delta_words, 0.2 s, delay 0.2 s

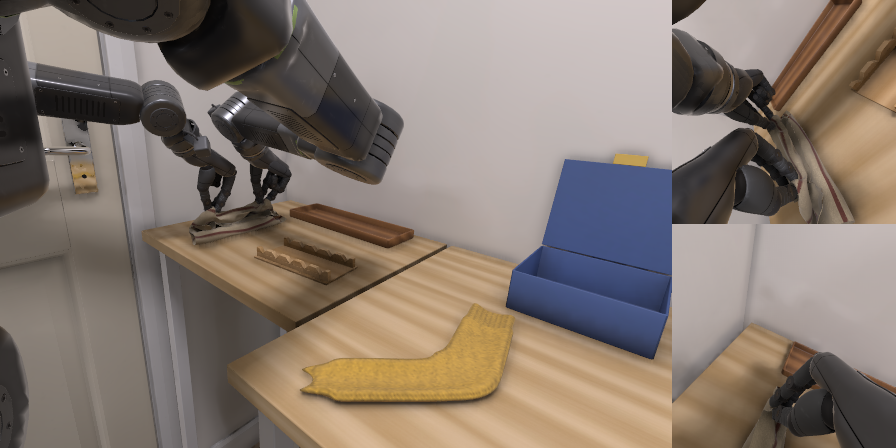R -163 206 843, -22 95 21, 68 -1 73, 0, tips 14 40 125, 24 49 125, 6 51 126, -10 43 56, -22 42 51. L -247 203 749, -22 95 20, -67 0 -74, 0, tips 15 -36 126, 24 -51 126, 7 -50 127, -10 -42 58, -22 -41 53. Base. Camera 273, 1 30 95, 100 -3 0

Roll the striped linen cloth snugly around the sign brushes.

R right 18 down 12 near 17 tipaway 3 tipleft 3t502518493i497492497m499492496r500500500l500500500 L right 20 down 14 near 18 tipaway 3 tipleft 3t501487496i499505498m499507497r500500500l501501501 B500500500
